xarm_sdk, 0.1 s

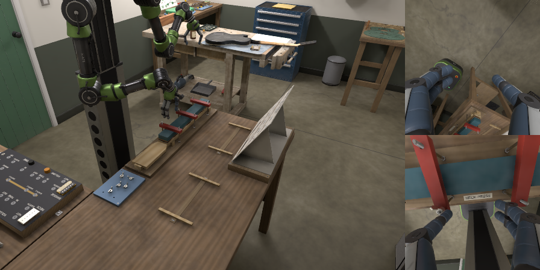R 330 39 982, 0 -1 -100, -1 -100 1, 77, tips 0 -46 146, 12 48 147, -12 48 147. L 79 700 1147, 0 0 -100, 87 50 0, 71, tips 0 45 145, 12 -43 146, -12 -44 146. Base. Camera 1129 -1088 1787, -39 72 -57, 88 48 2
right.set_servo_cartesian([330.1, 39.5, 982.1, 179.5, -0.1, -0.4])
right.set_gripper_position(519)
right.move_thumb(0.0, -46.0, 145.8)
right.move_index(11.5, 47.7, 146.8)
right.move_middle(-11.5, 48.4, 146.6)
left.set_servo_cartesian([79.0, 700.3, 1147.4, -179.9, -0.2, 119.9])
left.set_gripper_position(482)
left.move_thumb(0.0, 45.1, 145.4)
left.move_index(11.5, -43.1, 146.2)
left.move_middle(-11.5, -43.8, 146.3)
base.move(0.0, 0.0, 0.0)

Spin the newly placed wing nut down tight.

right.set_servo_cartesian([324.9, 45.8, 980.7, 179.5, 0.0, -0.1])
right.set_gripper_position(539)
right.move_thumb(0.0, -48.7, 145.8)
right.move_index(11.5, 47.0, 146.2)
right.move_middle(-11.5, 48.3, 146.7)
left.set_servo_cartesian([78.8, 700.5, 1147.3, -179.9, -0.2, 119.9])
left.move_thumb(0.0, 45.6, 144.9)
left.move_index(11.5, -43.5, 146.2)
left.move_middle(-11.5, -43.4, 146.2)
base.move(-0.2, 0.2, 0.0)
